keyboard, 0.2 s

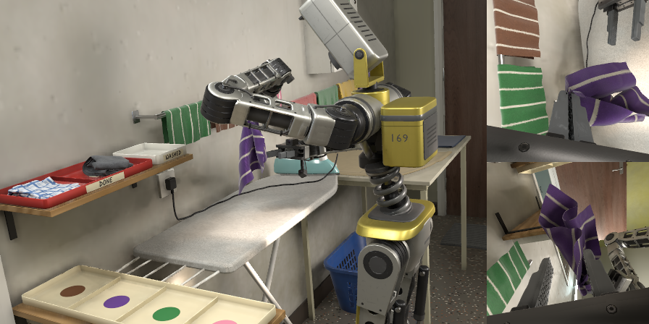R 65 427 1813, -65 -12 -75, 76 0 -65, 40. L 7 259 1716, -37 61 70, 29 79 -54, 2. Base. Camera 1513, -2 24 97, 99 10 0

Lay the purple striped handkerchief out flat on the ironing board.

R> a8 r6 s16 k1 q4 x2 L> x1
